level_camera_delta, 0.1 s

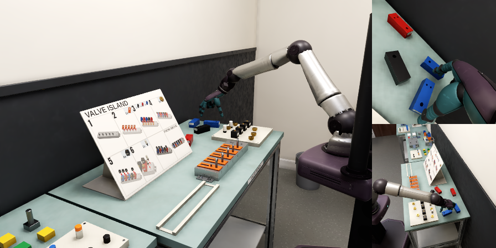R 126 401 1476, 0 100 -1, -95 0 30, 96, tips 15 -10 124, 24 101 126, 6 104 125, -10 40 66, -22 39 60. Base. Camera 472, -1 29 96, 100 3 0

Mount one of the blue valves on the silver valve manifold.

R500506502500501500500t500500500i500502499m500500500r500500500l500501500
